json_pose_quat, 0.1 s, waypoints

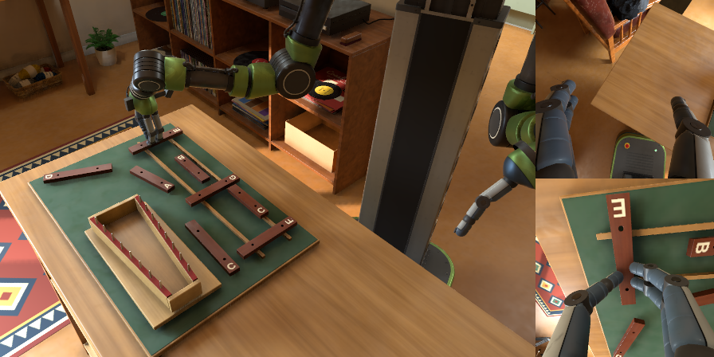R 362 -619 47, -1 -2 -100, 33 94 -2, 8, tips 0 -10 145, 12 15 147, -12 15 147. L 491 260 237, 59 6 -81, 10 -100 0, 126, tips 0 75 145, 12 -74 147, -12 -74 147. Base. Camera 1075 168 752, -66 -38 -65, -50 86 0
{"right": {"position": [0.362, -0.619, 0.047], "rotation": [0.003, -0.166, -0.986, 0.009], "gripper": 0.008, "thumb": [0.000, -0.010, 0.145], "index": [0.012, 0.015, 0.147], "middle": [-0.012, 0.015, 0.147]}, "left": {"position": [0.491, 0.260, 0.237], "rotation": [0.015, -0.950, -0.047, -0.309], "gripper": 0.126, "thumb": [0.000, 0.075, 0.145], "index": [0.012, -0.074, 0.147], "middle": [-0.012, -0.074, 0.147]}, "base": [0.000, 0.000, 0.000]}

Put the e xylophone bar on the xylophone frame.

{"right": {"position": [0.362, -0.618, 0.046], "gripper": 0.000, "thumb": [0.000, 0.018, 0.127], "index": [0.012, -0.010, 0.135], "middle": [-0.012, -0.010, 0.135]}}
